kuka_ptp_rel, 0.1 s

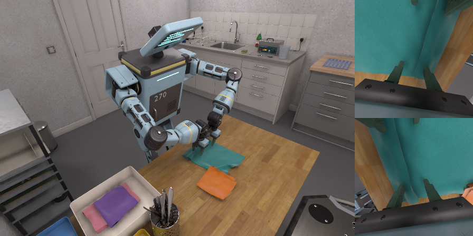R joints 73 10 -97 91 67 -80 -8, 333 17 791, -12 0 -99, 99 5 -12, 50. L joints 95 30 -125 108 77 -57 -5, 329 148 789, -14 -1 -99, -99 -5 14, 51. Torso joints 494. Base. Camera 917 -710 1651, -61 58 -54, 71 70 -4

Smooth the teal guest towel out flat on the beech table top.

R: PTP_REL {A1 0.19, A2 -0.03, A3 -0.25, A4 0.83, A5 -0.95, A6 -0.29, A7 1.04}
L: PTP_REL {A1 0.31, A2 0.23, A3 -0.07, A4 0.98, A5 -1.39, A6 -0.22, A7 1.31}
